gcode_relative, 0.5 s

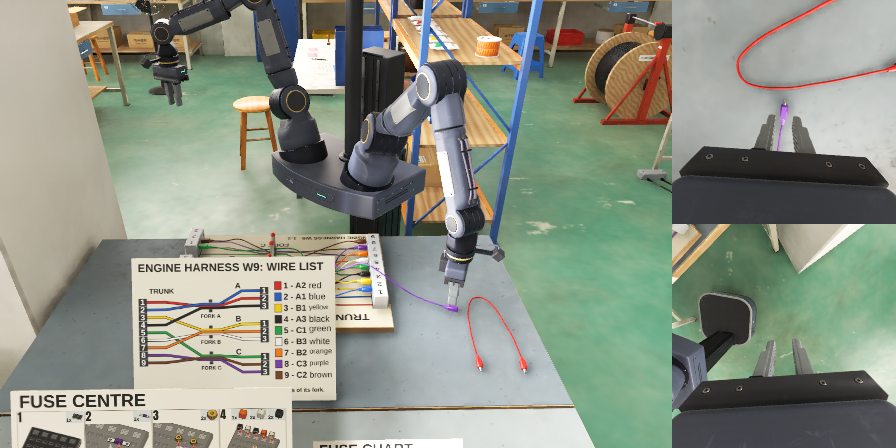R 304 -503 331, 0 0 -100, 26 -97 0, 23. L 215 567 48, 0 0 -100, 92 39 0, 23. Base. Camera 1146 1046 878, -62 -59 -52, -69 72 0

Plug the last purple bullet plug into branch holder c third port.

T1 G91 G1 X0.3 Y0.3 Z0.1
T2 G91 G1 X0.2 Y-0.7 Z-31.2 A-0.1 B-0.2 C-0.2 S23.5
